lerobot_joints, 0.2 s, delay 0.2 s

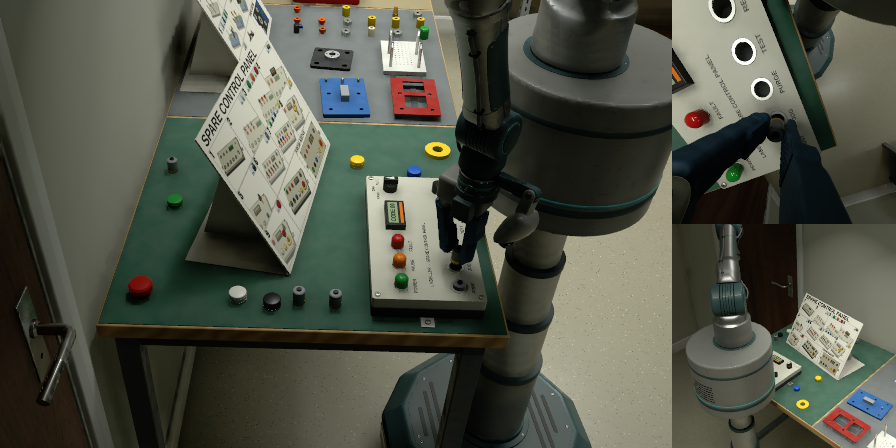R joints -43 61 142 0 -22 0, 226 186 81, 0 0 -100, -69 72 0, 19. Torso joints 463. Base. Camera 569 1084 911, -10 -76 -64, -99 10 4
{"j1.pos": -43.5, "j2.pos": 60.5, "j3.pos": 141.7, "j4.pos": -0.2, "j5.pos": -22.1, "j6.pos": 0.0, "grip.pos": 21, "t1.pos": 462.9, "forward.pos": 0.0, "left.pos": 0.0, "turn_left.pos": 0.0}

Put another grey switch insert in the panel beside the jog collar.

{"j1.pos": -43.5, "j2.pos": 62.0, "j3.pos": 140.8, "j4.pos": -0.1, "j5.pos": -22.8, "j6.pos": 0.0, "grip.pos": 0, "t1.pos": 462.9, "forward.pos": 0.2, "left.pos": -0.2, "turn_left.pos": 0.0}
